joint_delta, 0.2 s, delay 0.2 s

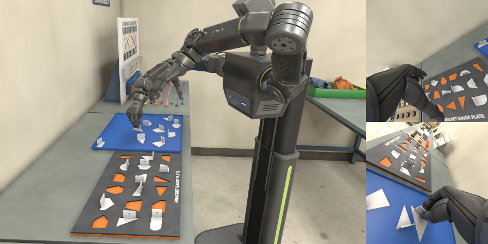R joints 88 69 -106 106 95 -38 -17, 493 -263 86, -3 -1 -100, 67 74 -3, 0, tips 13 34 105, 20 45 105, 6 44 106, -8 35 48, -18 35 43. L joints 142 40 -121 125 87 -66 82, 459 116 324, 0 0 -100, -100 0 0, 81, tips 13 10 103, 18 -89 104, 3 -90 105, -11 -90 102, -24 -88 86. Torso joints 760. Base. Camera 705 960 571, -32 -88 -35, -94 33 4

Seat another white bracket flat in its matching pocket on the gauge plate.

R516344481543370504715500t501514495i498494497m499492496r500499500l500500500 L500501500501500500500500 B500500500
